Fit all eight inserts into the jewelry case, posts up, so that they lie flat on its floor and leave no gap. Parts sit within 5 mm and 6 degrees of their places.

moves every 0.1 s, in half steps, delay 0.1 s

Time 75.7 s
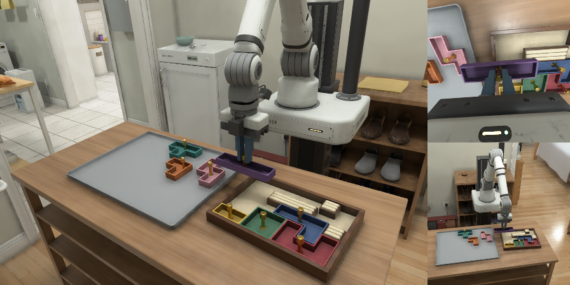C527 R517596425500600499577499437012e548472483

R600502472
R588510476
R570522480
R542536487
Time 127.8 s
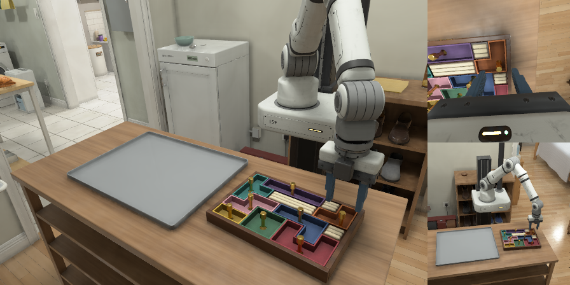C527 R564600387501600500577499436060e568483462

R471416533500502500540
R462424541500502500536
R457430551
R452434554
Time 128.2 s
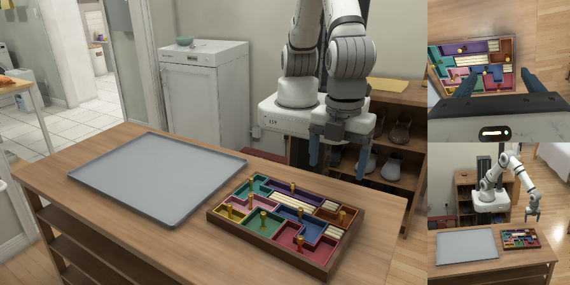C527 R559584394501600499576499435091e566475472

R453436557
R454440555
R463452543
R476466529
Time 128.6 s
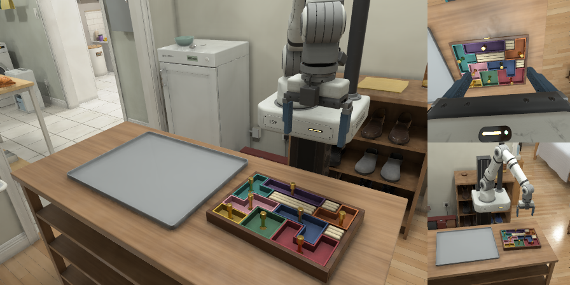C527 R548569406501600499576498435109e563466488

R488484513
hold
hold
R500500500
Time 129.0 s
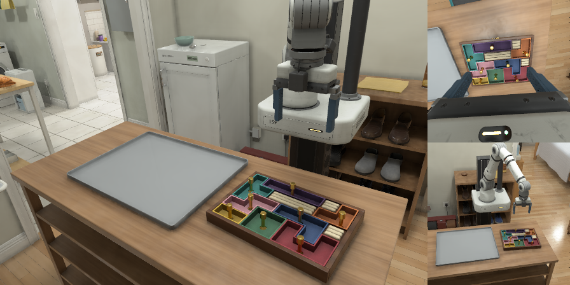C527 R545566409501600499576499435109e563465490

hold
hold
hold
hold
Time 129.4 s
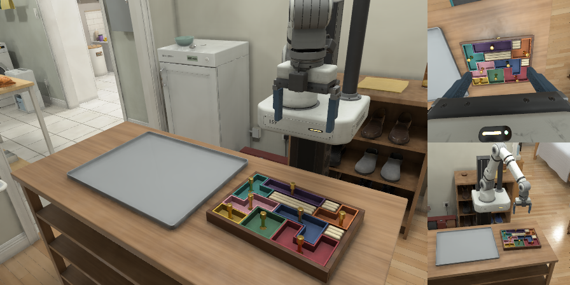C527 R545566409501600499576499435109e563465490

hold
hold
hold
hold
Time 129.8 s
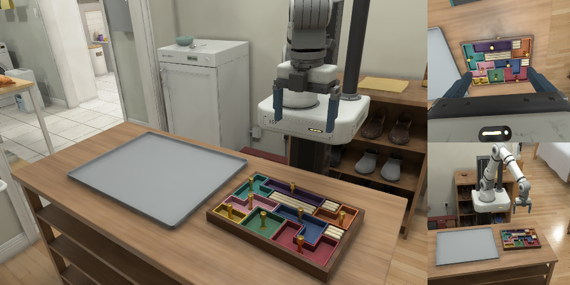C527 R545566409501600499576499435109e563465490

done
